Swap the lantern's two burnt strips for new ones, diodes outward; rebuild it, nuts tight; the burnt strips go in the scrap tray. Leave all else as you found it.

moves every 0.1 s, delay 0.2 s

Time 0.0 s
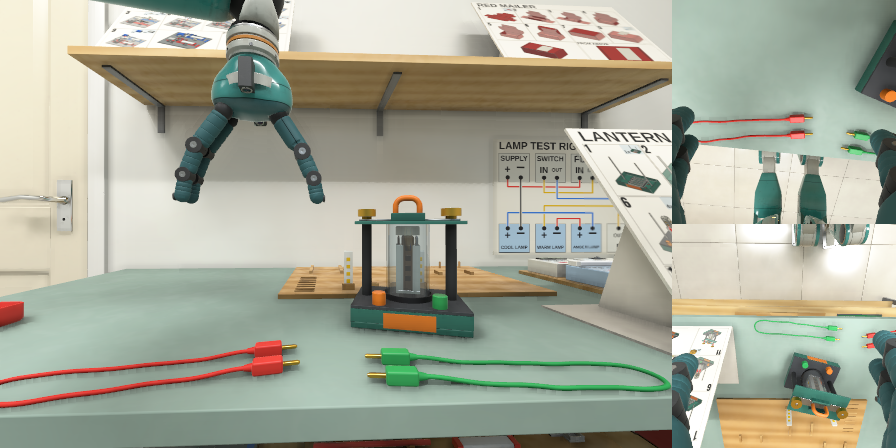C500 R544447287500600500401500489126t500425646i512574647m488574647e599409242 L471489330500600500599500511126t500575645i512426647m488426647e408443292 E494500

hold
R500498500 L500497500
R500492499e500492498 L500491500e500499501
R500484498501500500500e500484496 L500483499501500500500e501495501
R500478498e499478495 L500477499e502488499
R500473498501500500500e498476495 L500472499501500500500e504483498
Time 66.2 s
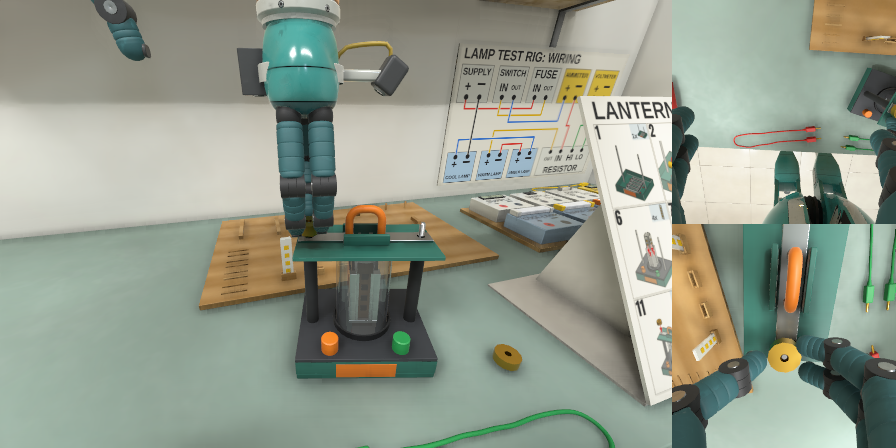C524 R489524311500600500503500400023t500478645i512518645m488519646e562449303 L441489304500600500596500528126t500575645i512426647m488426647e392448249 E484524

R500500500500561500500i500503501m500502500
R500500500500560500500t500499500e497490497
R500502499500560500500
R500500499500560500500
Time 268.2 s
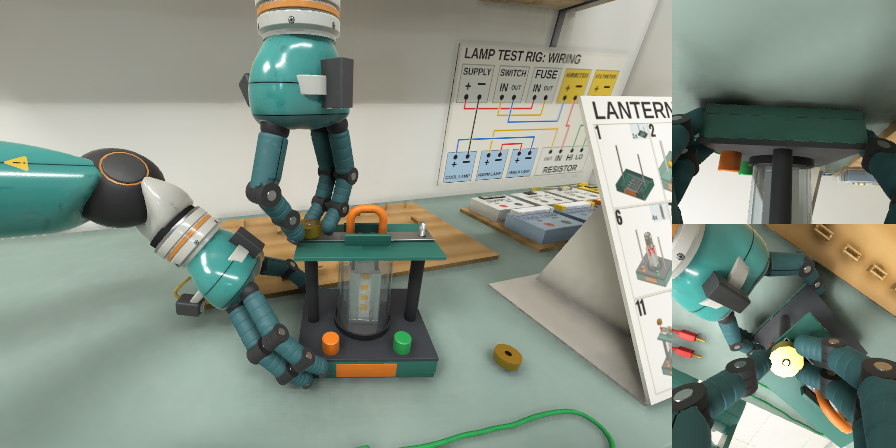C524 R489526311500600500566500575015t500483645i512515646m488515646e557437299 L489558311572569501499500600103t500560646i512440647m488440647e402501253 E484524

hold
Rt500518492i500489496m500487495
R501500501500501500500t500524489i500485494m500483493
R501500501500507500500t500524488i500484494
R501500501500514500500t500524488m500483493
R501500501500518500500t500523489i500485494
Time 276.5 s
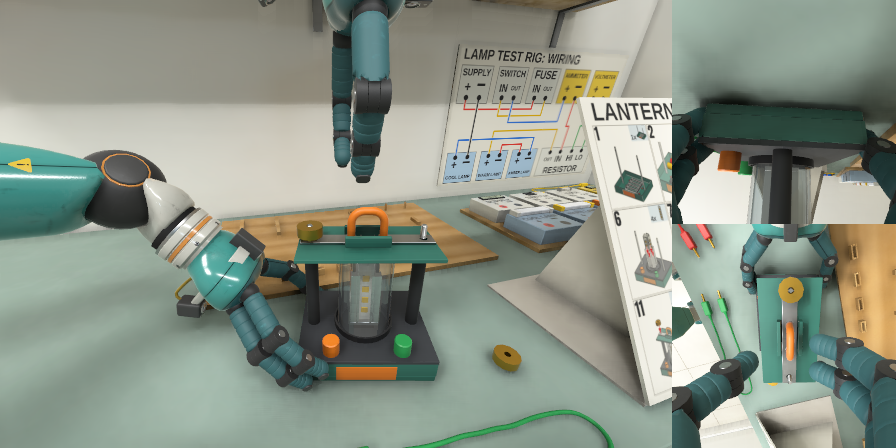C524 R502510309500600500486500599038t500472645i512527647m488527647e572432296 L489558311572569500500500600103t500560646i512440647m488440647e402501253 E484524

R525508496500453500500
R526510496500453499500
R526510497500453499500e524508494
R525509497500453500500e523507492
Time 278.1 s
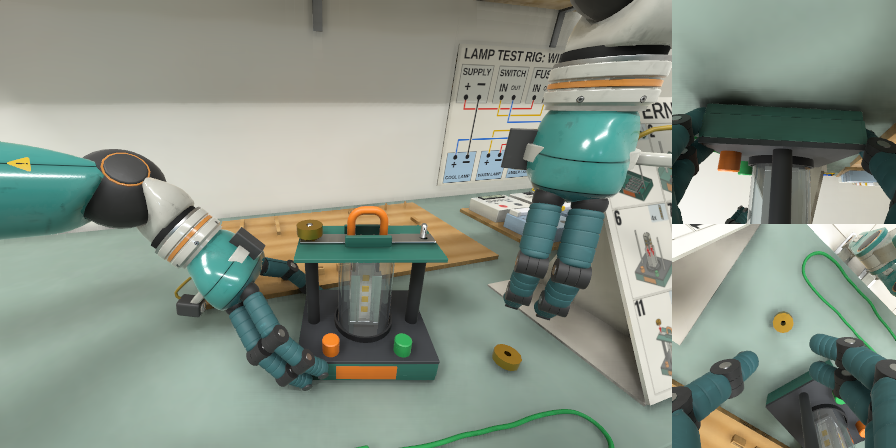C524 R541539303500600500450500413038t500472645i512527647m488527647e608451286 L489558311572569500500500600103t500560646i512440647m488440647e402501253 E484524

R501527500
R500516500501500500500
hold
R500500500
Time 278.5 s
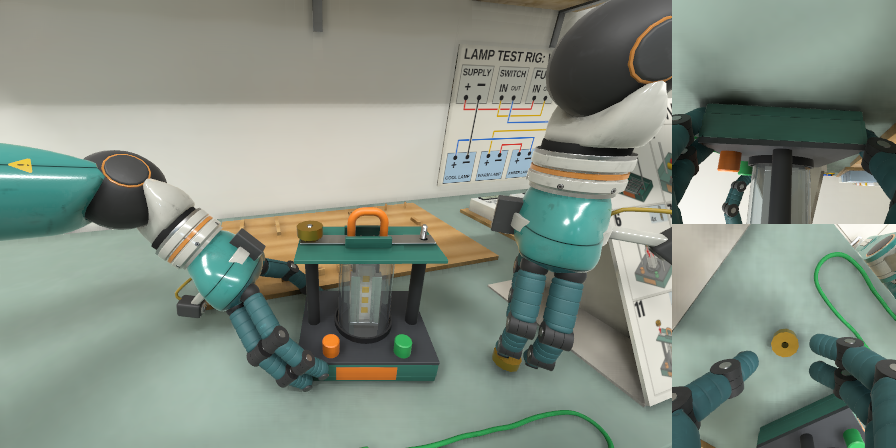C524 R542553303500600500453500412038t500472645i512527647m488527647e607459289 L489559311572569500500500600103t500560646i512440647m488440647e402501253 E484524

hold
R500501500i500499500
R499508501t500503499i500496499m500497499
R499515501t500502500i500498500m500498500
R500517501t500504499i500496499m500496499
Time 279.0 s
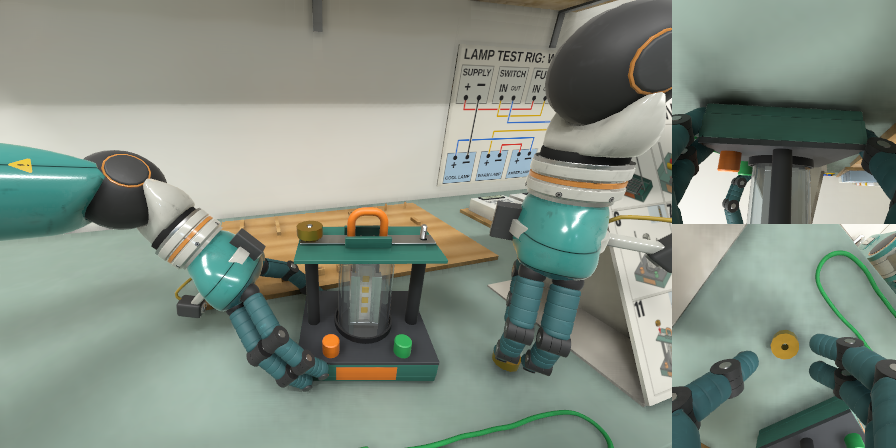C524 R542553303500600500453500412038t500472645i512527647m488527647e607459289 L489559311572569500500500600103t500560646i512440647m488440647e402501253 E484524

R500515500t500500501i500501500m500500501
R500509500i500501500
hold
hold
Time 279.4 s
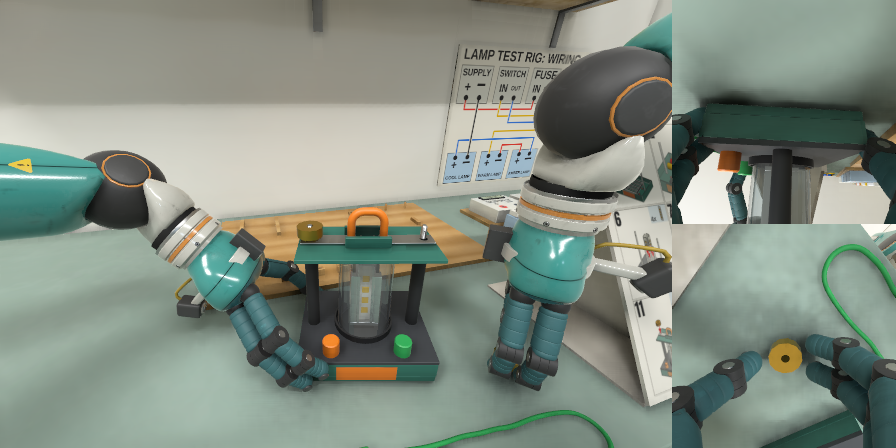C524 R542560303500600500453500412032t500475645i512524646m488524646e605463291 L489559311572569500500500600103t500560646i512440647m488440647e402501253 E484524

Rt500503500i500498500m500498500
Rt500504499m500497499
Rt500509498i500494499m500493498
Rt500513496i500490498m500489497
Rt500508497i500493498m500493498
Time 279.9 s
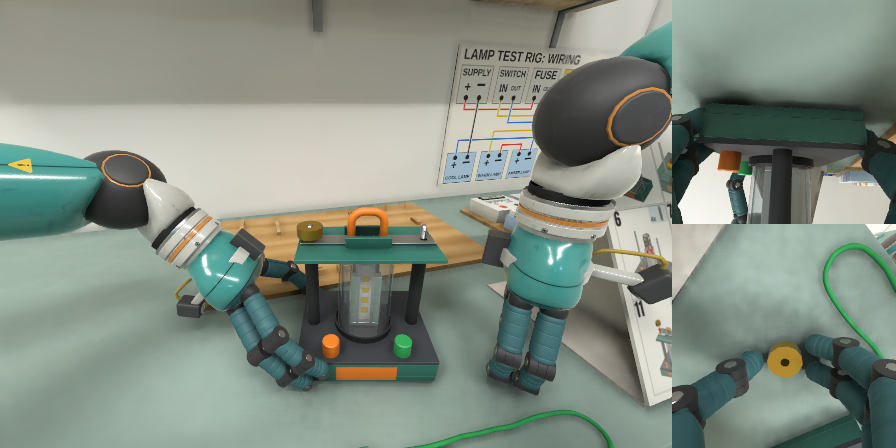C524 R542560303500600500453500412029t500477645i512523646m488523646e605464291 L489559311572569500500500600103t500560646i512440647m488440647e402501253 E484524

Rt500496501i500497501m500503501
Rt500499501i500501501m500500501
Rt500505499i500498499m500497499
Rt500510497i500494498m500493498
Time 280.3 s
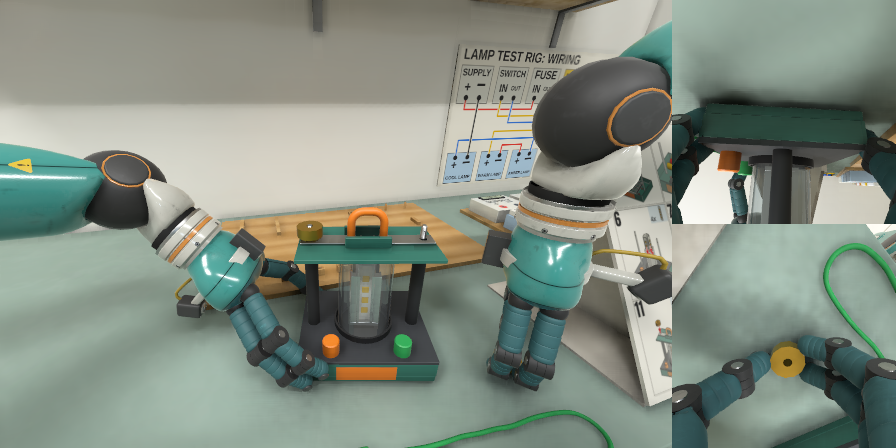C524 R542560303500600500453500412021t500481644i512518646m488519646e605464291 L489559311572569500500500600103t500560646i512440647m488440647e402501253 E484524

Rt500505499i500497499m500496499
Rt500504499i500496499m500496499
Rt500505499m500495499
Rt500506498i500495499m500494499
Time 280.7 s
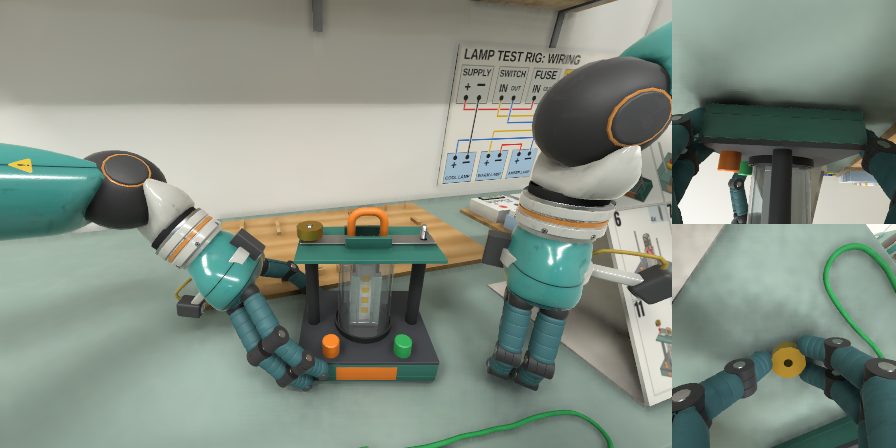C524 R542560303500600500453500412018t500483644i512518646m488519646e605464291 L489559311572569500500500600103t500560646i512440647m488440647e402501253 E484524

hold
Rt500507498
R500496501i500495499m500494498
R500492501
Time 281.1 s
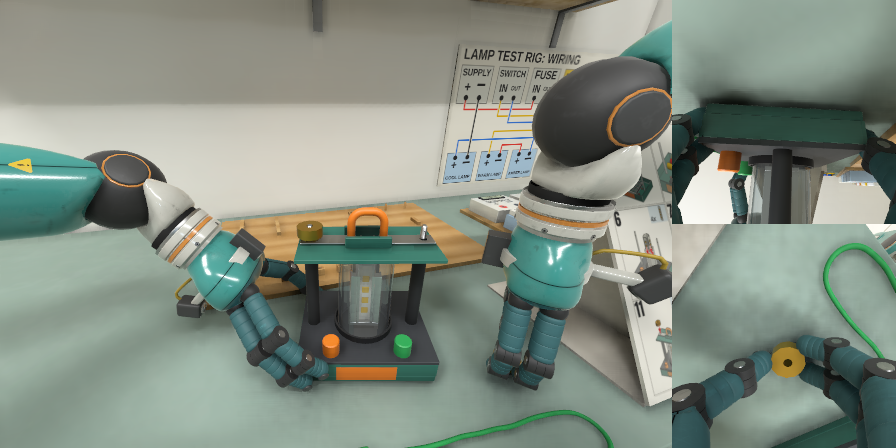C524 R542560303500600500453500412017t500483644i512517646m488518646e605464291 L489559311572569500500500600103t500560646i512440647m488440647e402501253 E484524

R499488500
R500487500
R500491501
hold
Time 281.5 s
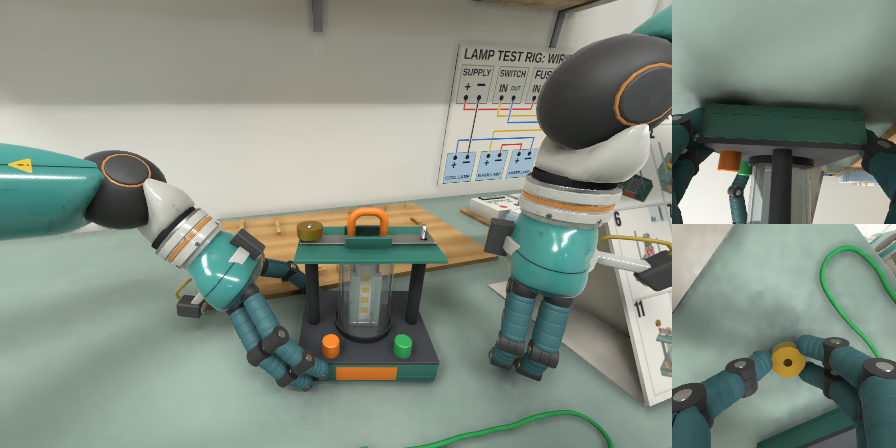C524 R542556303500600500453500412017t500483645i512517646m488518646e606462290 L489559311572569500500500600103t500560646i512440647m488440647e402501253 E484524

hold
hold
R499487500e500490499
R498474500499498500500
R496468502500495500500
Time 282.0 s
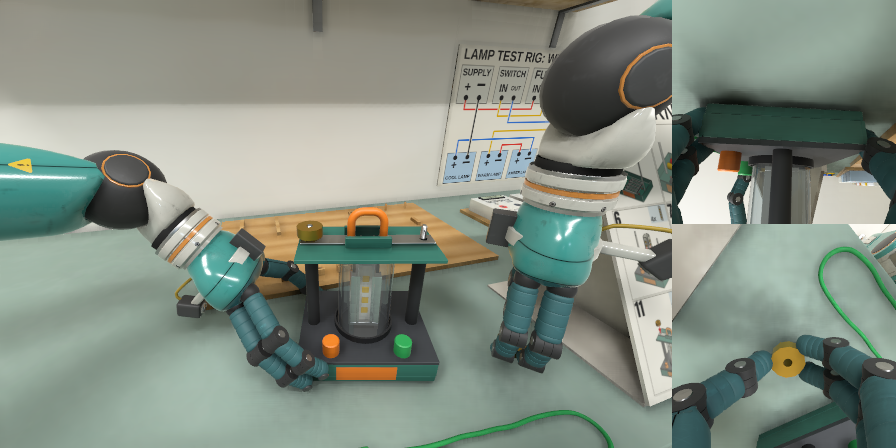C524 R542555303500600500453500412017t500483645i512517646m488518646e606461290 L489559311572569500500500600103t500560646i512440647m488440647e402501253 E484524

R493467503500490500500
R487464505500481500500
R480460507500471500500
R474460508500463499500
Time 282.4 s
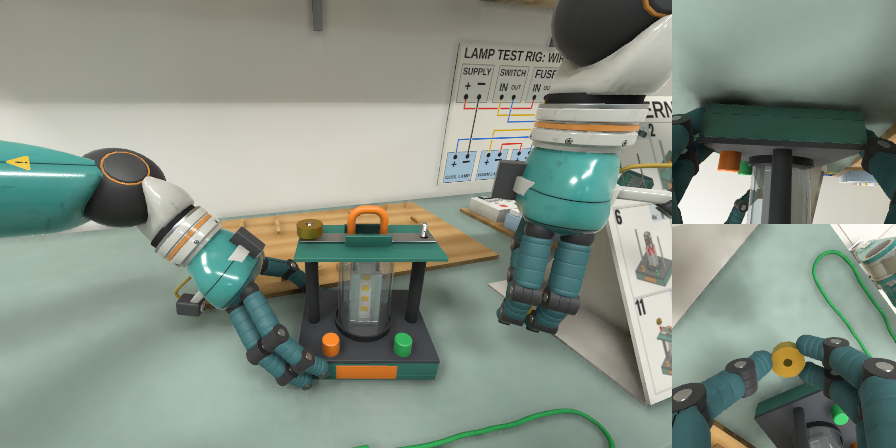C524 R540542304500600500460500408017t500483645i512517646m488518646e607453288 L489558311572569500500500600103t500560646i512440647m488440647e402501253 E484524

R471461509499458499500e477484510
R469462510499455500500t500508497i500494498m500493498e475485510
R469465510500455500500t500509497i500493498m500492498e476488510
R472479509500457500500t500511496i500492497m500491497e476496512
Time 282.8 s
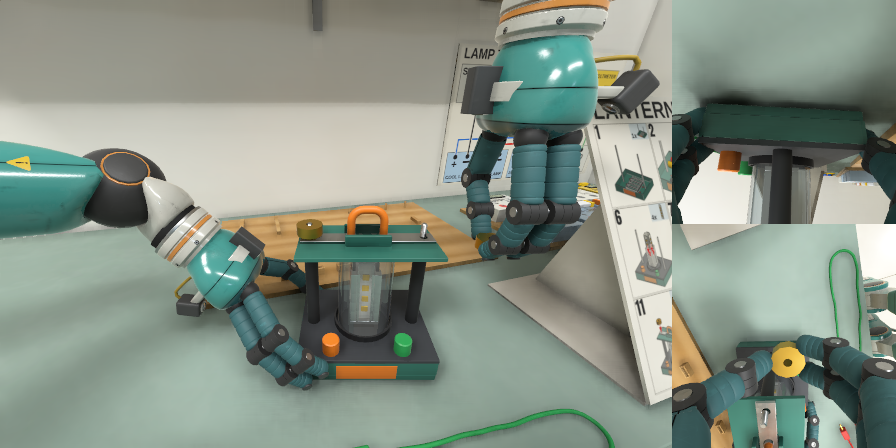C524 R530525307500600500511500401017t500483645i512517646m488518646e600447291 L489558311572569500500500600103t500560646i512440647m488440647e402501253 E484524

R475493508500463500500m500490497e478503512
R485508505500477500500t500511496i500492497e486507509
R494518502500490500500e494508505
R499516500
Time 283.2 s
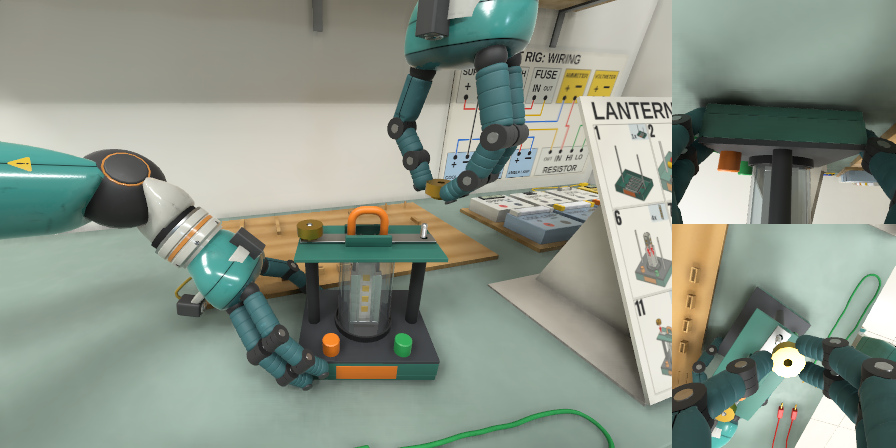C524 R518515311500600500567499426016t500484645i512517646m488518646e590445296 L489558311572569500500500600103t500560646i512440647m488440647e402501253 E484524

hold
hold
hold
R502503501
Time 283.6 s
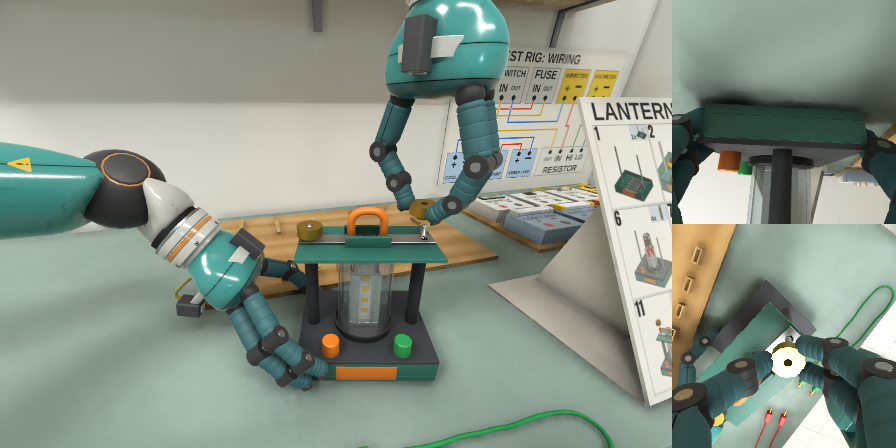C524 R516520311500600500573499432016t500484645i512517646m488518646e588447297 L489558311572569500500500600103t500560646i512440647m488440647e402501253 E484524

R503505501501501501500
hold
R501500501500500500500
hold
